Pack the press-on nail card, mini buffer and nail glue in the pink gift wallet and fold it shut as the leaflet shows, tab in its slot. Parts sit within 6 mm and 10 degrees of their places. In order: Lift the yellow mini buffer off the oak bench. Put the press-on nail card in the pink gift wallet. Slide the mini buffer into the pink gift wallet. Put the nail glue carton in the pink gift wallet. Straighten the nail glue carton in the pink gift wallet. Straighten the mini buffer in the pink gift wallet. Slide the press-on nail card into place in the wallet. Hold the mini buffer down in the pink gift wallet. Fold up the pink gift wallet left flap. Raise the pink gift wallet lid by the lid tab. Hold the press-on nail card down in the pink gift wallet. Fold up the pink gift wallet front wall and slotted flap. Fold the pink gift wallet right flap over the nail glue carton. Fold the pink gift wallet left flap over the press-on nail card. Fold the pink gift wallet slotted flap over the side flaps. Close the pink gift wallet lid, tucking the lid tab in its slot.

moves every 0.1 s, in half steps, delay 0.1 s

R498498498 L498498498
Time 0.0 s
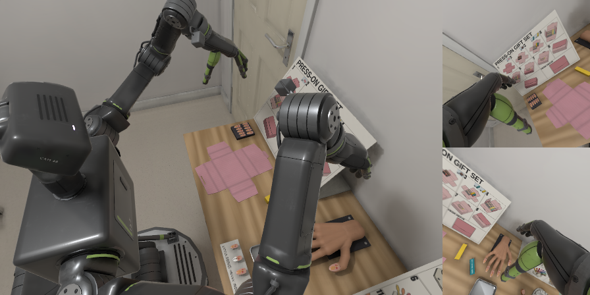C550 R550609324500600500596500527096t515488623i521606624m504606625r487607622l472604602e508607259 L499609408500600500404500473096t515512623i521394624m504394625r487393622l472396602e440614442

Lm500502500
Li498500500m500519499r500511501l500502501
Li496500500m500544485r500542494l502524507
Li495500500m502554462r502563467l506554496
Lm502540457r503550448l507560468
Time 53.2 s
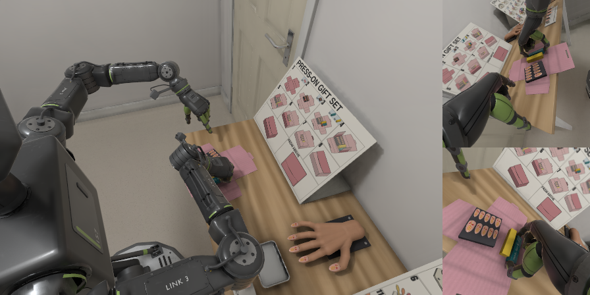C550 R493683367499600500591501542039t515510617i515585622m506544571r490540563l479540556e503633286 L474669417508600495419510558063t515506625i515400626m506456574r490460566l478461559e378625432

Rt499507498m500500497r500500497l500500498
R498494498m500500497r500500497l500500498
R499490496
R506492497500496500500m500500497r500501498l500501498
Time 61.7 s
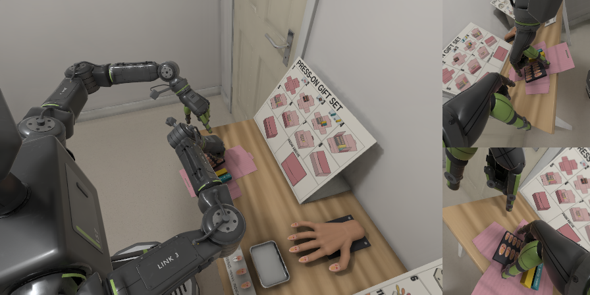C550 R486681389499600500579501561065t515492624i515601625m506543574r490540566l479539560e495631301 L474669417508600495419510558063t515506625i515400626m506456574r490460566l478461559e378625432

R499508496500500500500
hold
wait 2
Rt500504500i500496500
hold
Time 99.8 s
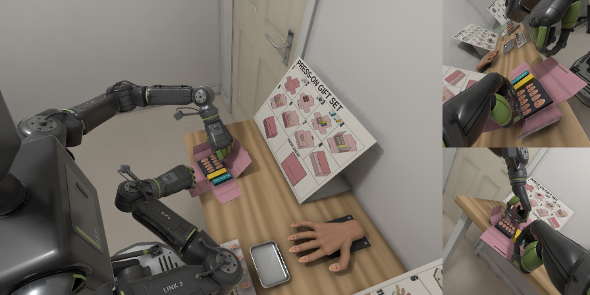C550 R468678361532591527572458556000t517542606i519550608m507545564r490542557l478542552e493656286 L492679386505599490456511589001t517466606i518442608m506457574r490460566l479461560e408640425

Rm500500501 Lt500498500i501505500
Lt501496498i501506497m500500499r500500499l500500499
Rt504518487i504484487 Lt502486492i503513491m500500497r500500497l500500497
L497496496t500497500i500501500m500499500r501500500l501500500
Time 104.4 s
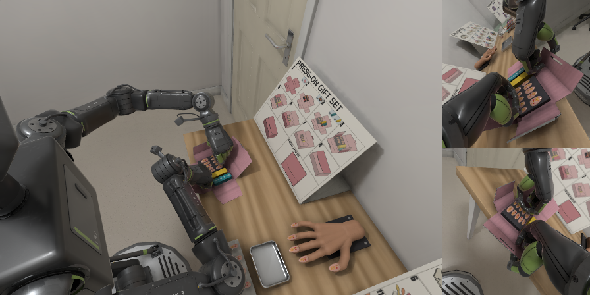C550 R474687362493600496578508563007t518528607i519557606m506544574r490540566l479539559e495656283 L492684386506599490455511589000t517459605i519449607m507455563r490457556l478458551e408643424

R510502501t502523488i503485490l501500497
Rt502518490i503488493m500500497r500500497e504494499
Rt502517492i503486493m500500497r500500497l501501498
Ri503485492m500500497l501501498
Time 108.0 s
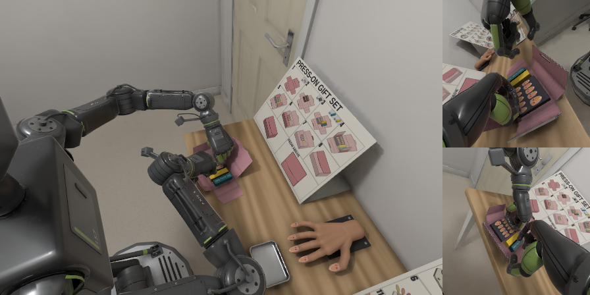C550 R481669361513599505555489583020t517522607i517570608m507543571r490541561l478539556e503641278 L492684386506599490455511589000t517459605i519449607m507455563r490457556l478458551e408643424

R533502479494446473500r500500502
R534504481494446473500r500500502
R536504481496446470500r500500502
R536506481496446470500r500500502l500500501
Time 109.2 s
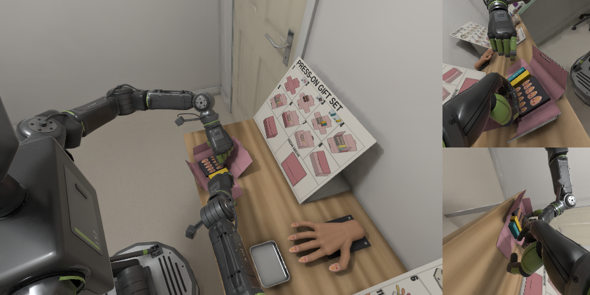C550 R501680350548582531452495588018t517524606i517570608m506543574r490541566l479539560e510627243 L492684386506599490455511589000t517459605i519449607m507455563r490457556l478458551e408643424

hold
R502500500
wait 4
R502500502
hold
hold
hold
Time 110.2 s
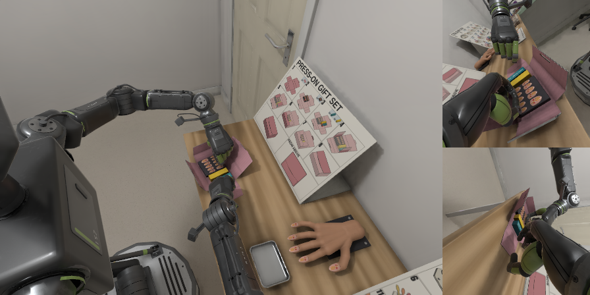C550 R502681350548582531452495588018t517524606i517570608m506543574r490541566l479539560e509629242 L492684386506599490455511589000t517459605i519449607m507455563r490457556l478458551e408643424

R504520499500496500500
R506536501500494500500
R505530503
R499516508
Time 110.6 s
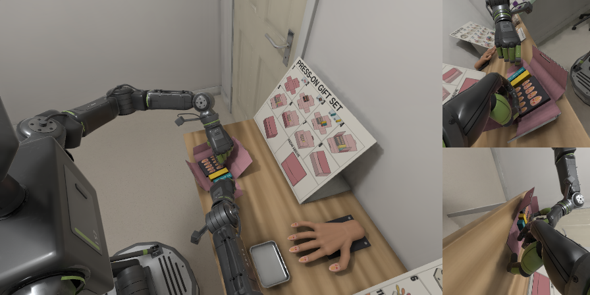C550 R502686350547582532450495586018t517524606i517570608m506543574r490541566l479539560e509630242 L492684386506599490455511589000t517459605i519449607m507455563r490457556l478458551e408643424

R496506513
R494500513
R495494509
R499486506i500501500
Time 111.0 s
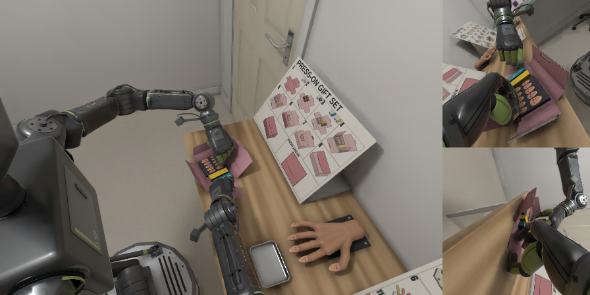C550 R501687353547582532450495586018t517523606i517570608m506543574r490541566l479539560e509632245 L492684386506599490455511589000t517459605i519449607m507455563r490457556l478458551e408643424

R499482506
R497482508t499501500
R496482513
R494482515t499502499
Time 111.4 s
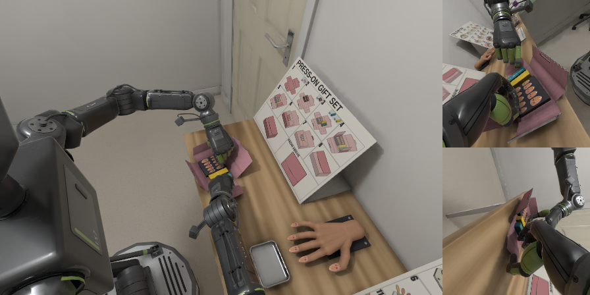C550 R501684353547582532450495586020t518522607i517570608m506543574r490541566l479539560e510631246 L492684386506599491455511589000t517459605i519449607m507455563r490457556l478458551e408643424

R493484519t498503498
R491486521t498504498
R496488513t499505498
R502494500502498502500
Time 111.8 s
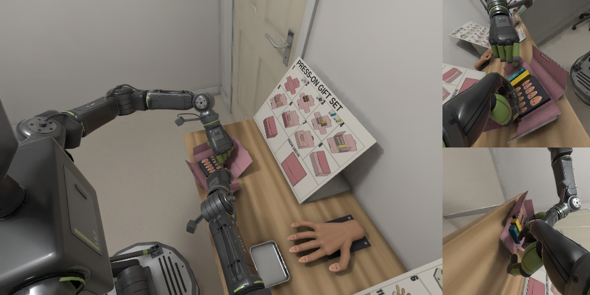C550 R499680356547582532450495586020t516522606i517570608m506543574r490541566l479539560e510629248 L492684386506599491455511589000t517459605i519449607m507455563r490457556l478458551e408643424

R511504480506494503500
R515516466513490506500t501499501
R512528472515488508500
R506532487515488508500
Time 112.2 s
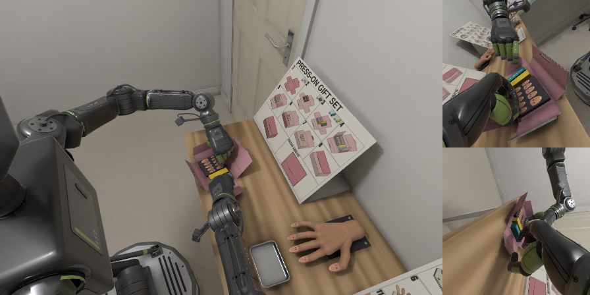C550 R501682352542581540445488583017t517525606i517570608m506543574r490541566l479539560e509629242 L492684386506599490455511589000t517459605i519449607m507455563r490457556l478458551e408643424

R499520506513492506500
R493504519507496505500
R487494522
R491492519498500498500
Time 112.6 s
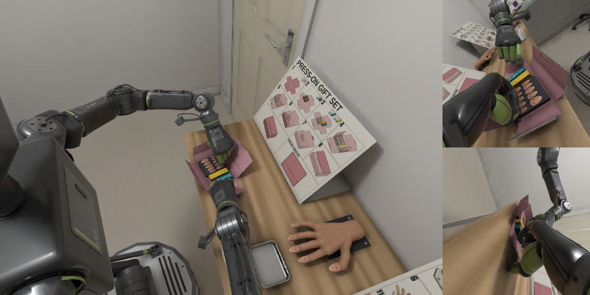C550 R500685354536580548442479579018t517524607i517570608m506543574r490541566l479539560e509631240 L492684386506599490455511589000t517459605i519449607m507455563r490457556l478458551e408643424

R495494511
hold
hold
R500500500
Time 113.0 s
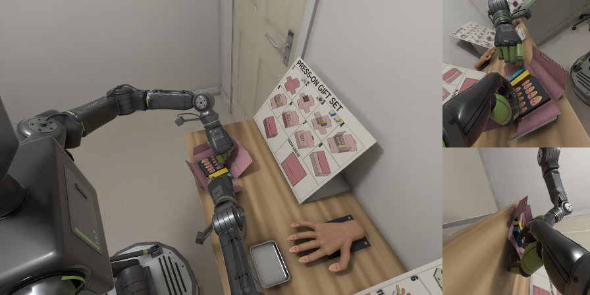C550 R499684356537580547442480579018t517524607i517570608m506543574r490541566l479539560e509631243 L492684386506599490455511589000t517459605i519449607m507455563r490457556l478458551e408643424

Ri501495500
hold
Ri501495500
Ri500495500
Ri500495500
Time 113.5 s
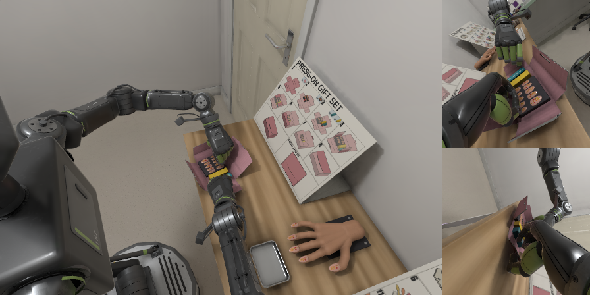C550 R499684356537580547442480579016t517524607i518565608m506543574r490541566l479539560e509632243 L492684386506599490455511589000t517459605i519449607m507455563r490457556l478458551e408643424

Ri500495500
Ri501495500
Ri501495500
Ri501495500
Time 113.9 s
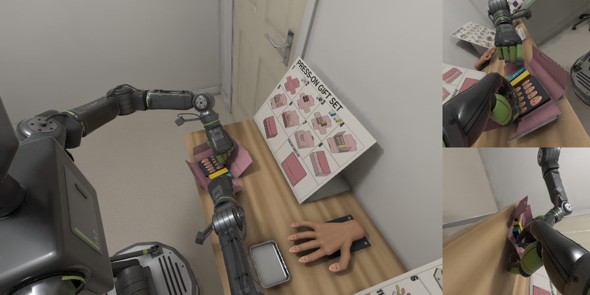C550 R499685356537580547442480579013t517524607i518559608m507543574r490541566l479539560e509632243 L492684386506599490455511589000t517459605i519449607m507455563r490457556l478458551e408643424

Ri500495500
Ri500495500
Rt500502499i500499499
Rt500507498i501496497m500500498r500500499l500501498
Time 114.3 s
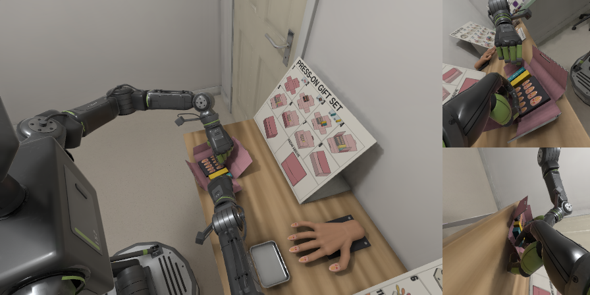C550 R499685356537580547442480579010t517524607i519553608m507543574r490541566l479539560e509632243 L492684386506599490455511589000t517459605i519449607m507455563r490457556l478458551e408643424

Rt501513496i502492494m500500497r500500497l501500497
Rt501515495i502489493m500500497l501500497
Rt501509496i502493495m500500497r500500497l501501497
Rt501507497i502490495m500500497r500500497l501501497
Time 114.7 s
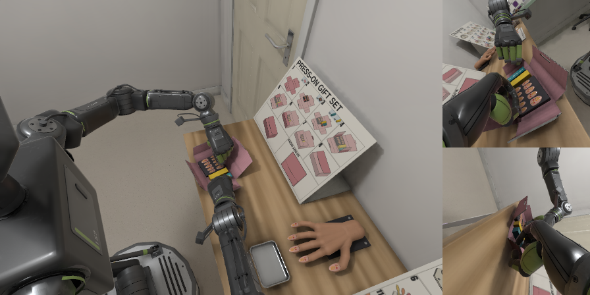C550 R499684356537580547442480579000t517533605i520550605m507543571r490541563l479539557e509632243 L492684386506599490455511589000t517459605i519449607m507455563r490457556l478458551e408643424

Rt501507497i502489494m500500497
Rt501508496i503487493m500500497r500500497l500500498
Rt501509495i503487491m500500497l500500498
Rt502512493i504484488m500500497r500501497l500500498
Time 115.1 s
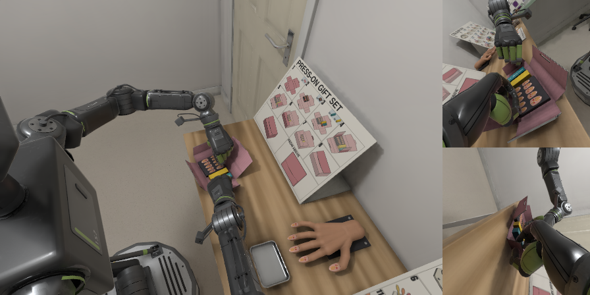C550 R499684356537580547442480579000t518535606i520549607m507544567r490541559l479540554e509632243 L492684386506599490455511589000t517459605i519449607m507455563r490457556l478458551e408643424

R504504499494504497500t502513493m500500497l500501498
R504506501487510494500m500501498
R504506501487512492500r499501499
R504506499487510492500
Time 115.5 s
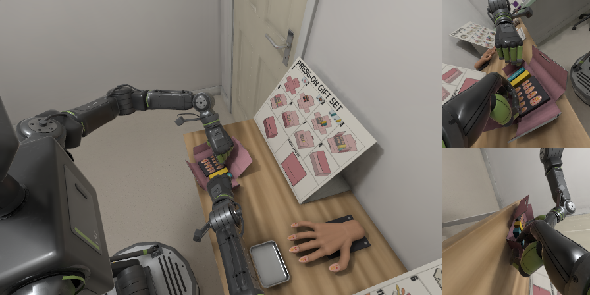C550 R499685356540581543444485582000t518535606i520549607m507544564r490541557l479541552e509633244 L492684386506599490455511589000t517459605i519449607m507455563r490457556l478458551e408643424

R504508499485510494500
R506510499485510494500
hold
R506510497496504499500
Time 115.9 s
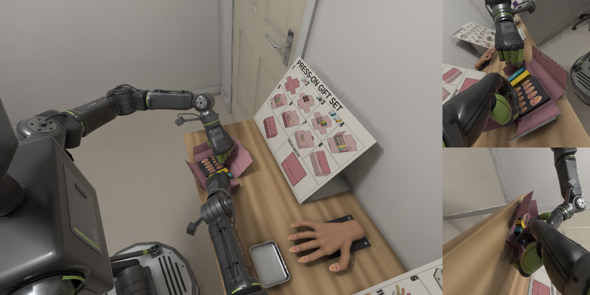C550 R499685356548582531450496587000t518535606i520549607m507545563r490542557l478541551e509634249 L492684386506599490455511589000t517459605i519449607m507455563r490457556l478458551e409643424

hold
hold
R506500497504496501500
R506492497509492505500
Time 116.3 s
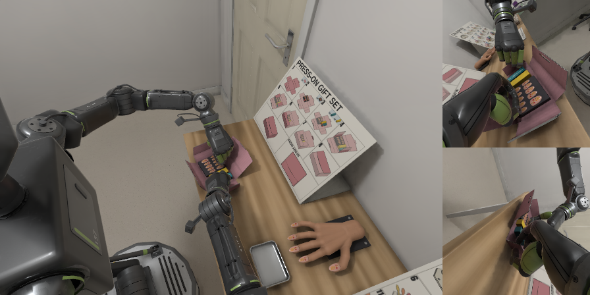C550 R499685356548582530451497587000t518535606i520549607m507545563r490542557l478541551e509634250 L492684386506599490455511589000t517459605i519449607m507455563r490457556l478458551e409643424

R504482501
R501478506
R498480512495504497500
R494482517489508493500
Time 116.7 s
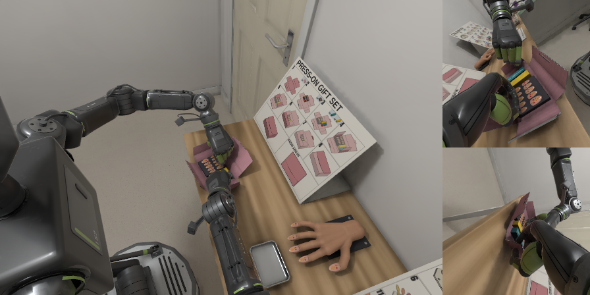C550 R499682357545582535448492585000t518535606i520548607m507545563r490542557l478541551e509633248 L493684386506599490455511589000t517459605i519449607m507455563r490457556l478458551e408643424

R493484521485512492500
R493488523483514490500
R493494523483514490500
R493498523483514490500
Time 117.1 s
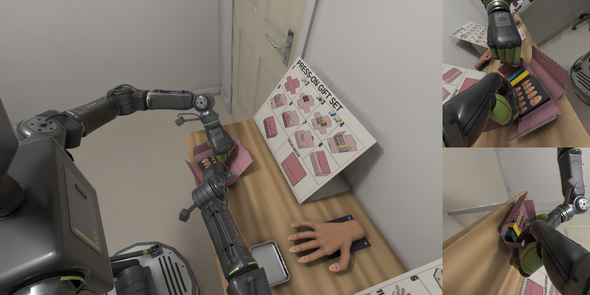C550 R497679360552582522455504589000t517535606i520548607m507545563r490542557l478541551e510630258 L493684386506599491455511589000t517459605i519449607m507455563r490457556l478458551e409643424

R494502517487510494500
R499504510
R503506504498502500500
R504506501500502500500
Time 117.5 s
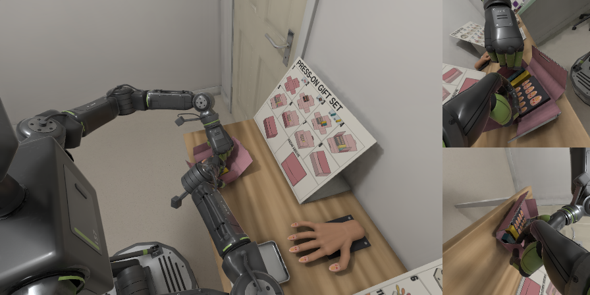C550 R496678363558581512462514591000t517535606i520548607m507545563r490542557l478541551e510628267 L493684386506599490455511589000t517459605i519449607m507455563r490457556l478458551e409643424

hold
hold
R500500498509494505500t501507497i502492494
R497494494519486509500t501500500i500499500
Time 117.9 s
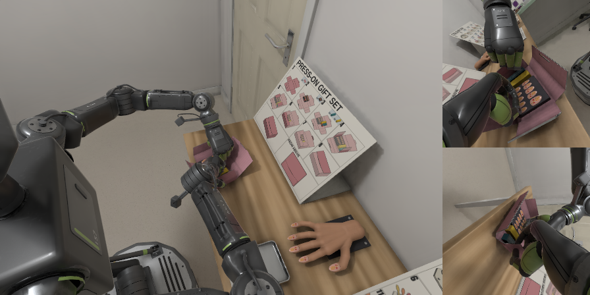C550 R496678363557581512461514591000t517535606i520548607m507545563r490542557l478541551e510628268 L493684386506599490455511589000t517459605i519449607m507455563r490457556l478458551e409643424

R495488493524482513500t500498500i500502501
R493484493524482513500t500495501i499504501e501504447
R493484493522482511500t499489499i498516500m500500502r500500502l500499502
R493486493522482511500t497478503i497525499m500499505r500500504l500499503
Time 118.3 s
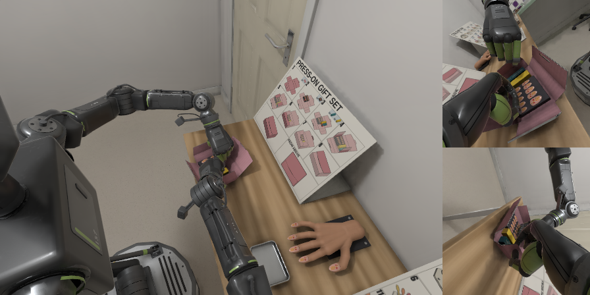C550 R494675362547582533449494586002t517531607i519551608m507545563r490542557l478541551e510630257 L493684386506599490455511589000t517459605i519449607m507455563r490457556l478458551e408643424

R493486495524482513500t498480511i496531510m500500506r500499503
R495486495524482513500t499478516i497527517m499500506r500499506l501499505
R497486494522482513500t501484513i499517514m499500506
R499486496520484511500t501489506r500499505l501500504
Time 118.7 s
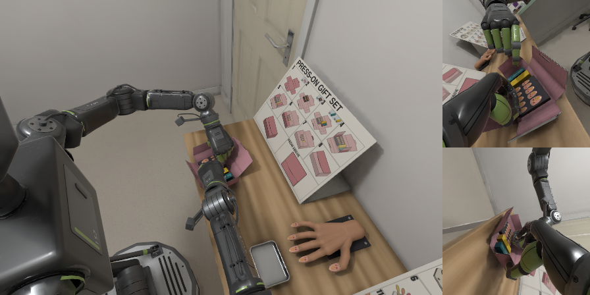C550 R492672362533578552439475576047t515504621i514589623m506544571r490541563l479539557e510630248 L493684386506599490455511589000t517459605i519449607m507455563r490457556l478458551e408643424

R502490498513490506500t500498501r500500502l500500502
R500496502506496503500t499504500r500500501
R493494509509492505500
R490490514513488508500
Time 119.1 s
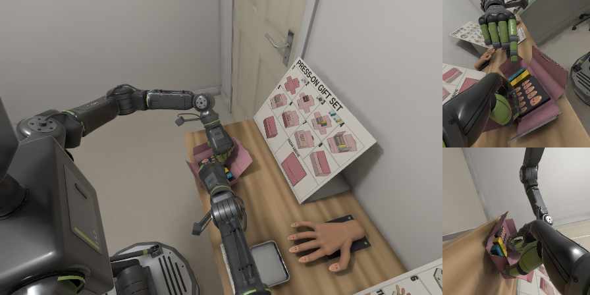C550 R491670362525575562436465568052t515500624i515591625m506544574r490540566l478539559e510625245 L493684386506599490455511589000t517459605i519449607m507455563r490457556l478458551e408643424

R492490517511492507500e507428535
R491496519506496503500e503494522
R487504522
R489504524
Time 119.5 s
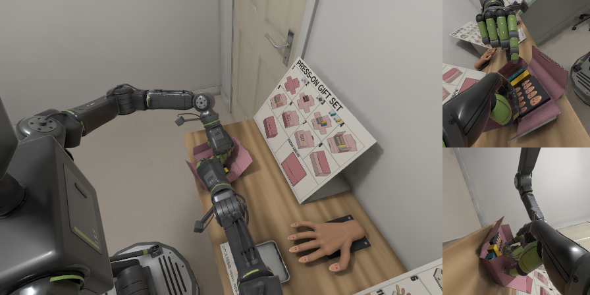C550 R488669366519571568434458562051t514501624i515591625m506544574r490540566l478539559e512614251 L493684386506599490455511589000t517459605i519449607m507455563r490457556l478458551e409643424

R491508521
R492516517t501501501
R495512509
hold
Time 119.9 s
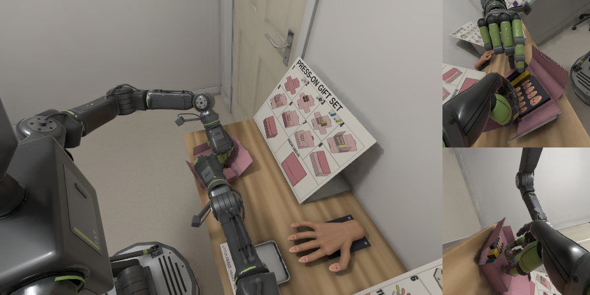C550 R486671370519571568433458562050t514503625i515591625m506544574r490540566l478539559e511622254 L493684386506599490455511589000t517459605i519449607m507455563r490457556l478458551e408643424

hold
R502502500t503499500
hold
Rt503498499
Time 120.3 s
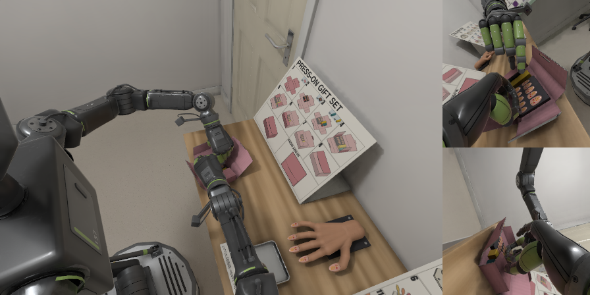C550 R486671370519571568433458562049t514504625i515591625m506544574r490540566l478539559e511623254 L493684386506599490455511589000t517459605i519449607m507455563r490457556l478458551e408643424

Rt503497499
L496514499
L496494499500500502500
Rt503497500 L498472498500498502500
